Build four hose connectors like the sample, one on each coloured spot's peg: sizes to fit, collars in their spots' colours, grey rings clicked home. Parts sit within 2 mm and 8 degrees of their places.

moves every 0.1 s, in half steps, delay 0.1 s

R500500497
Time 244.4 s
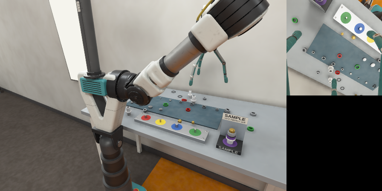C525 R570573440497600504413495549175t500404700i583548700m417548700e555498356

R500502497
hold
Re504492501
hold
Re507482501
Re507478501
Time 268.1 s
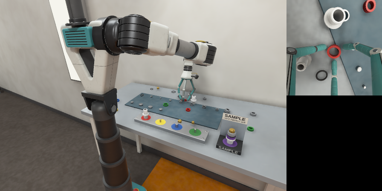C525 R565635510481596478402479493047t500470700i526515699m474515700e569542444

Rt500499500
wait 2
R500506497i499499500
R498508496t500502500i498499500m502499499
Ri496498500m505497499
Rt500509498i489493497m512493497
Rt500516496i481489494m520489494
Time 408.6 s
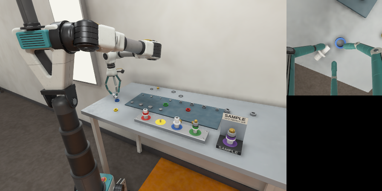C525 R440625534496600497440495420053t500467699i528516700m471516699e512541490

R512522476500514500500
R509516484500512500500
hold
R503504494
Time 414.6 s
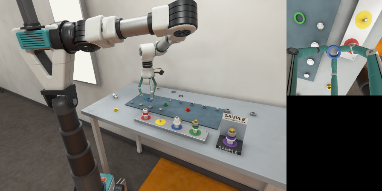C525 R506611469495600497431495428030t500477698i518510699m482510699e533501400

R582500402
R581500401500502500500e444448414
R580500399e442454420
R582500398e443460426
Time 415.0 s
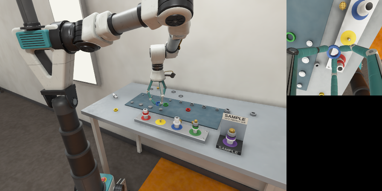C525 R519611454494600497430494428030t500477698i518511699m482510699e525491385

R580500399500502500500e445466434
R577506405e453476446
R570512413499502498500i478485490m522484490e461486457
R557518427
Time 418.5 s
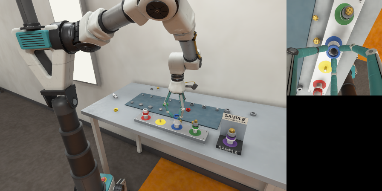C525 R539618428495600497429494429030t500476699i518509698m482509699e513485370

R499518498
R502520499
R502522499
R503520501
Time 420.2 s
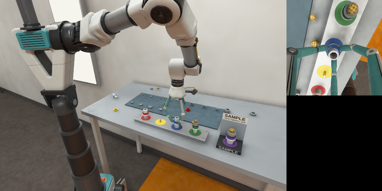C525 R539624428495600497429494429034t500474699i520511699m480511699e516489373

Rt500498500i502501500m498501500
Rt500494500i507504500m493504500
Rt500495500
Rt500498500
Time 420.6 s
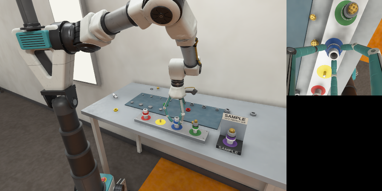C525 R539625428495600497429494429045t500469699i524513699m476513699e516489372

Ri501501500
hold
Rm500501500
Ri500501500
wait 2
R499490498
R499478498
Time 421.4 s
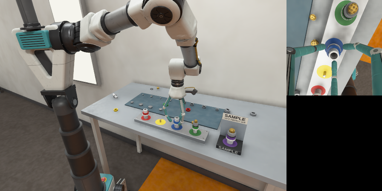C525 R539625428495600497429494429049t500469699i527516699m473516699e516489372

R499460498
R498444501
R491428509
R479420525501500502500e474472480
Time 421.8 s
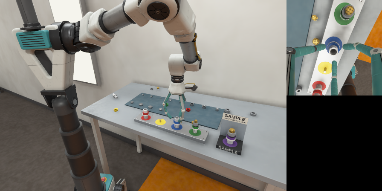C525 R539618428495600497429495429049t500469699i527516699m473516699e514486371

R458432545503496501500e483480489
R440452566507490501500t500501500i499499500m501499500e497494499
R428476581512484501500t500502500i496498500m504498500
R422490588516480501500t500508498i489493497m512493497
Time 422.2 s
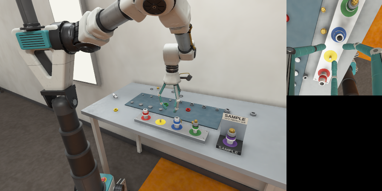C525 R532608436495600499432496427048t500469699i526515699m474515699e511482369

R421498591518478500500t500501500i499499500m502499500
R420502592520476499500t500498501i504502501m496502501
R420500592520474499500e532530526
R421496591522472500500e532534526
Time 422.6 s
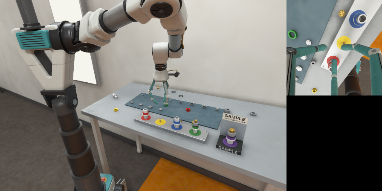C525 R520607452495600508441504419044t500471699i524514699m476514699e515485372

R421494589522470500500e531536529
R419494590525468500500
R418498589527468499500
R420498588527468499500
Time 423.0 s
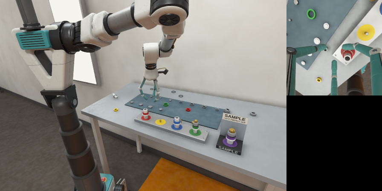C525 R508607468494598519455515412046t500470699i525515699m475515699e520490377

R421500587527466499500
R422504588527464499500
R424508588529464498500
R424510588529464498500
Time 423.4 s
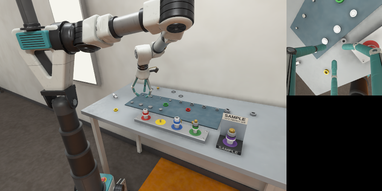C525 R495607484490594532473528408046t500470699i525515699m475515699e526496386

R422514584529464498500
R423518581529464498500
R423522581529464498500
R422526584529466498500
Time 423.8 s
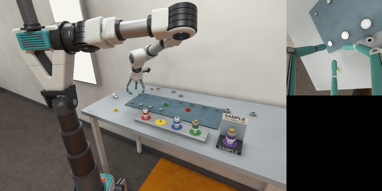C525 R482609500483589543492542410046t500470699i525515699m475515699e533503398

R420528585529466498500
R420528585527466499500
R420528583527466499500
R418528584526468498500
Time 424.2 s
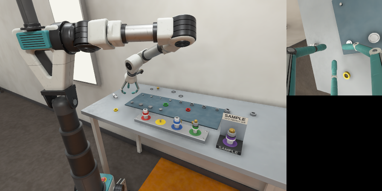C525 R469613516475582552509556417046t500470699i525515699m475515699e537512415

R418528584524468499500e500552620
R420528585524470499500e493550619
R422528584522472500500
R423530581521474498500
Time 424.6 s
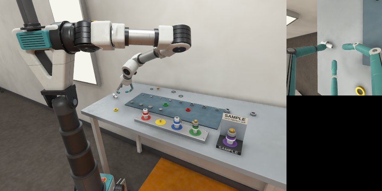C525 R455617532466574557523566428046t500470699i525515699m475515699e538521434

R427536577520476499500
R434540569520476499500
R449546554518478500500
R463544542515482499500e476550544
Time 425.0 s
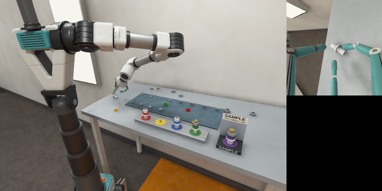C525 R443622545458568560533573440046t500470699i525515699m475515699e535529450

R476536526e482542525
R484524517e485534515
R490514507503498501500e491522509
Re496512505
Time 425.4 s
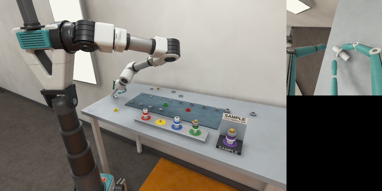C525 R438627551454566560537575446046t500470699i525515699m475515699e531536456

hold
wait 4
R504498495
hold
hold
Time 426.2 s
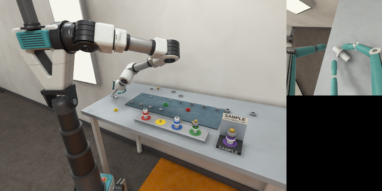C525 R437628551454565560537576446046t500470699i525515699m475515699e531537456

hold
hold
R501504497
R501506497
R500512496e496516497
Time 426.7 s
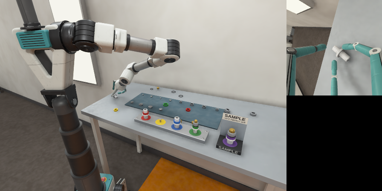C525 R438628551454565560537576446046t500470699i525515699m475515699e531537456

R502518495e494522494
R502524495499498498500e494526494
R502524495e493524495
R501524497
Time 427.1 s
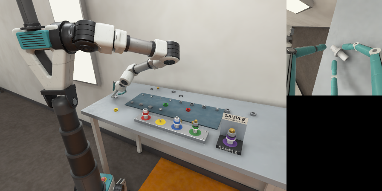C525 R438630550454565560537576446046t500470699i525515699m475515699e531540455

R501522497502500499500
R501516497
R502512499e495516496
Re496512497
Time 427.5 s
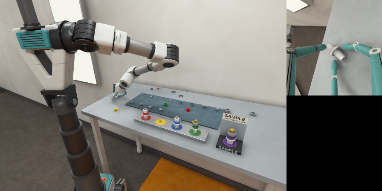C525 R438634550454566560538575446046t500470699i525515699m475515699e530543454

hold
hold
hold
R503500496
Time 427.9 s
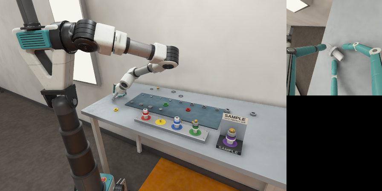C525 R438635551454566560538575446046t500470699i525515699m475515699e529544453

hold
Rt500502500i498499500m502499500
R501500497t500508500i493496500m507496500
Rt500511500i490494500m510494500
Rt500511500i490494500m510494500
Rt500504499i495497499m505497499
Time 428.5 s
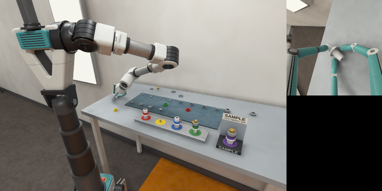C525 R438635550454566560538575446031t500478699i519511699m481511699e530544453

Rt500513496i484491494m517490494
Rt500523491i472484487m528484487
Rt500526490i468482484m533482484
Rt500523491i470484486m530484485
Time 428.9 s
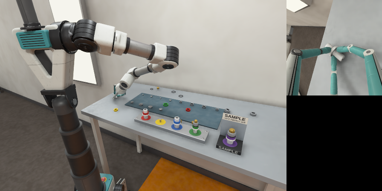C525 R438634550454566560538576446015t500486698i512506698m488506698e530544453

Rt500521492i472486487m528486487
Rt500520492i474487488m527487487
Rt500519493i475488489m526487488
Rm525488489
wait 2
R503500496t500518494i476489490
R503496496m524489490e500504496
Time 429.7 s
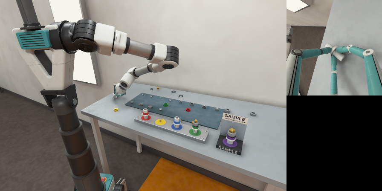C525 R438634550454566560538575447014t500487698i512506698m488506698e530544453

R503488496e501502493
R503480496t500516494e503498492
R501470497t500515495i477489490m523488490e504490495
R499464498t500512496i479489491m521489491e505486497
